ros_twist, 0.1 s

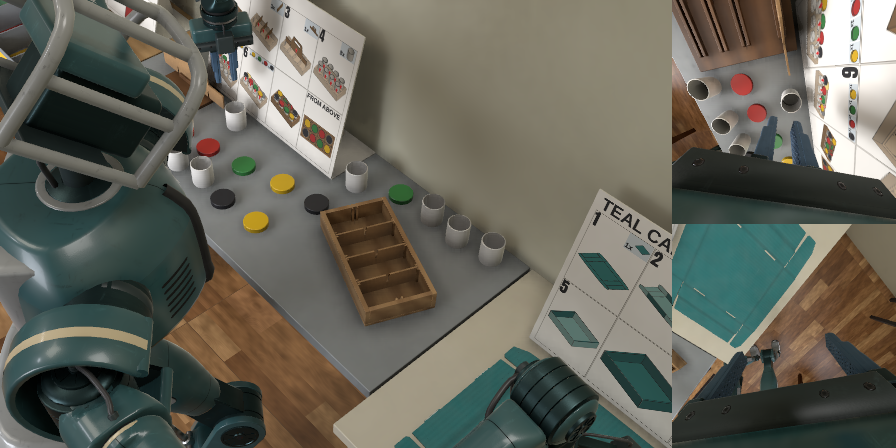R 500 -344 263, 0 0 -100, 0 -100 0, 110. L 163 617 139, 0 -1 -100, 98 21 -1, 20. Base. Camera 269 -727 1124, 6 68 -73, 100 -8 1

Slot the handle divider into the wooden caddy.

right_twist: {linear: {x: 0.000, y: 0.000, z: 0.000}, angular: {x: 0.00, y: 0.00, z: 0.00}}
right_gripper: {position: 0.110}
left_twist: {linear: {x: -0.090, y: 0.162, z: -0.013}, angular: {x: 0.00, y: 0.05, z: 0.69}}
left_gripper: {position: 0.020}
cmd_vel: {linear: {x: 0.000, y: 0.000}, angular: {z: 0.00}}
